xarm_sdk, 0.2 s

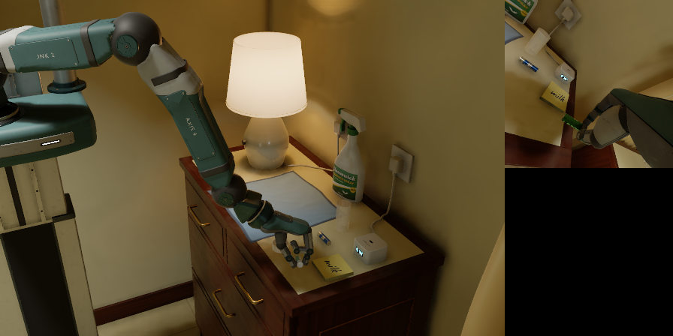R 402 562 87, 22 13 -97, 38 90 20, 3, tips 15 34 125, 16 59 126, 6 44 68. Camera 1211 74 828, -80 37 -47, 42 91 -1
arm.set_servo_cartesian([401.7, 561.5, 87.2, 168.0, 8.7, 155.5])
arm.set_gripper_position(23)
arm.move_thumb(15.4, 33.7, 124.8)
arm.move_index(16.0, 58.9, 125.8)
arm.move_middle(6.5, 43.8, 68.1)

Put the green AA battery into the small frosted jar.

arm.set_servo_cartesian([395.9, 569.1, 105.0, 165.4, 15.5, 160.9])
arm.set_gripper_position(0)
arm.move_thumb(16.1, 38.9, 123.6)
arm.move_index(15.8, 55.0, 124.4)
arm.move_middle(6.4, 43.7, 68.6)
